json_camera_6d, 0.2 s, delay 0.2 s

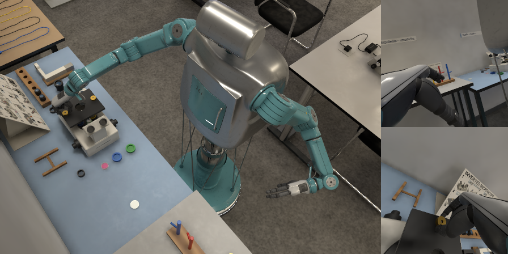R -584 -67 1548, -7 54 84, -97 16 -19, 12, tips 13 28 125, 16 64 126, 6 45 69. L 360 268 1428, -76 22 61, 60 -13 79, 96, tips 15 12 123, 21 -106 124, 4 -106 125. Base. Camera 1471, 6 -54 -84
{"right": {"position": [-0.584, -0.067, 1.548], "rotation": [0.235, 0.824, -0.515, -0.969, 0.160, -0.186], "gripper": 0.012, "thumb": [0.013, 0.028, 0.125], "index": [0.016, 0.064, 0.126], "middle": [0.006, 0.045, 0.069]}, "left": {"position": [0.360, 0.268, 1.428], "rotation": [-0.252, -0.967, 0.028, 0.598, -0.133, 0.790], "gripper": 0.096, "thumb": [0.015, 0.012, 0.123], "index": [0.021, -0.106, 0.124], "middle": [0.004, -0.106, 0.125]}, "base": [0.000, 0.000, 0.000]}

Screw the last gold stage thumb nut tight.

{"right": {"position": [-0.585, -0.067, 1.548], "rotation": [0.234, 0.825, -0.515, -0.970, 0.159, -0.185], "gripper": 0.016, "thumb": [0.008, 0.025, 0.124], "index": [0.022, 0.067, 0.126], "middle": [0.006, 0.045, 0.068]}, "left": {"position": [0.360, 0.269, 1.428], "rotation": [-0.252, -0.967, 0.028, 0.598, -0.134, 0.790], "gripper": 0.096, "thumb": [0.015, 0.012, 0.123], "index": [0.021, -0.106, 0.124], "middle": [0.004, -0.106, 0.125]}, "base": [0.000, 0.000, 0.000]}
